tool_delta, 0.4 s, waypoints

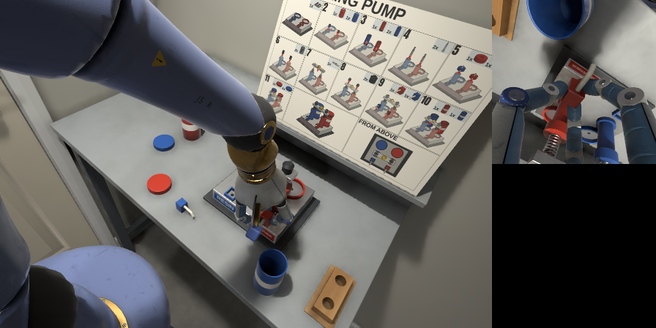R 80 473 310, 24 97 8, -78 14 61, 20, tips 0 -17 146, 17 10 147, -14 8 146. Base. Camera 589, 6 73 68, 100 -8 0

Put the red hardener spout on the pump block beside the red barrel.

R494519515500501502486t500508497i485495493m513495494 B500500500
